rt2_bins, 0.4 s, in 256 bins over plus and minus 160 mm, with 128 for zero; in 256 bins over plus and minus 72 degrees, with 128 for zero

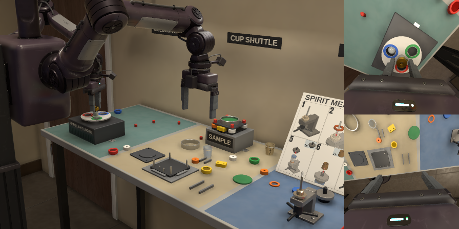R 362 -495 1120, 0 0 -100, 0 -100 0, 110. L 361 122 985, 0 0 -100, -88 -48 0, 37. Base. Camera -482 -1312 1485, 64 71 -31, 75 -67 1

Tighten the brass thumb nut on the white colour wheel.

0 128 128 128 128 128 128 0 128 128 128 128 127 210 169 128 128 128
